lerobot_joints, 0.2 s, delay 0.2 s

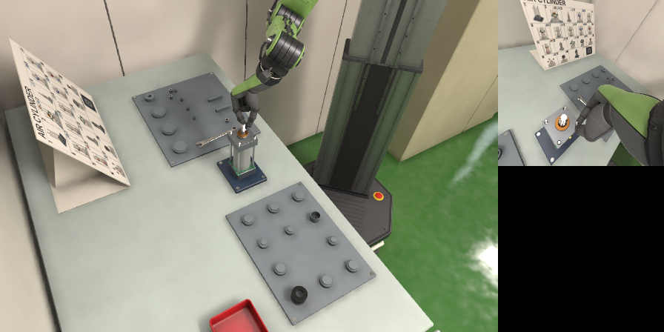R joints -2 26 117 -113 116, 397 -344 160, 30 15 -94, -31 -92 -24, 0, tips 14 40 123, 16 56 124, 6 44 65, -10 42 58. Torso joints 901. Base. Camera 1123 -170 881, -62 -14 -77, -26 97 3
{"j1.pos": -1.7, "j2.pos": 25.8, "j3.pos": 117.4, "j4.pos": -112.7, "j5.pos": 115.8, "grip.pos": 0, "thumb_x.pos": 13.9, "thumb_y.pos": 40.4, "thumb_z.pos": 123.0, "index_x.pos": 16.2, "index_y.pos": 56.0, "index_z.pos": 124.5, "middle_x.pos": 6.4, "middle_y.pos": 44.1, "middle_z.pos": 65.3, "ring_x.pos": -10.0, "ring_y.pos": 42.3, "ring_z.pos": 57.9, "t1.pos": 901.2, "forward.pos": 0.0, "left.pos": 0.0, "turn_left.pos": 0.0}

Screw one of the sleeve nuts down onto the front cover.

{"j1.pos": -1.6, "j2.pos": 25.7, "j3.pos": 117.0, "j4.pos": -112.5, "j5.pos": 115.8, "grip.pos": 5, "thumb_x.pos": 13.9, "thumb_y.pos": 32.1, "thumb_z.pos": 123.3, "index_x.pos": 15.8, "index_y.pos": 62.1, "index_z.pos": 124.7, "middle_x.pos": 6.5, "middle_y.pos": 43.9, "middle_z.pos": 67.6, "ring_x.pos": -10.0, "ring_y.pos": 41.3, "ring_z.pos": 59.9, "t1.pos": 901.1, "forward.pos": 0.0, "left.pos": 0.0, "turn_left.pos": 0.0}
